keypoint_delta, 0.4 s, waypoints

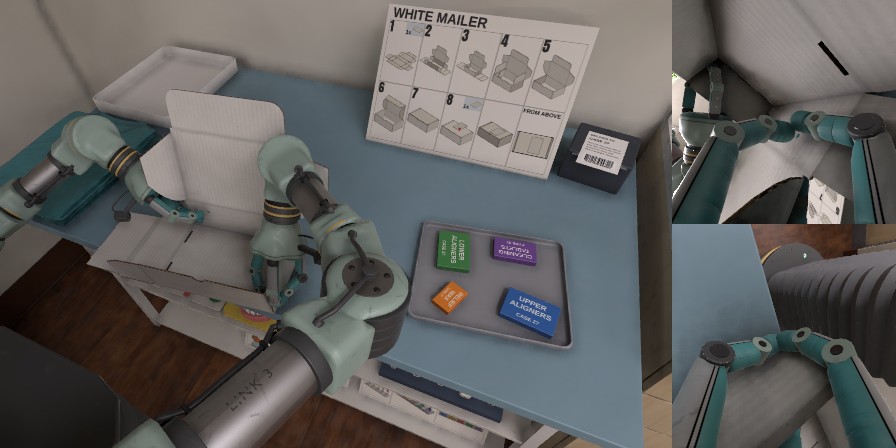R -143 625 373, -18 86 -48, -88 -36 -31, 6, tips 0 -11 145, 8 -5 143, -4 12 142. L -298 591 541, 73 61 -30, -47 77 43, 13, tips 0 15 140, -2 1 135, -25 8 145. Base. Camera 1511, -4 76 65, 100 6 0

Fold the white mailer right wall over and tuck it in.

R500509502494498498504502501t500513492i480498488m508483491 L505504503502493491490514501t500502501i500500500m535497486 B500500500
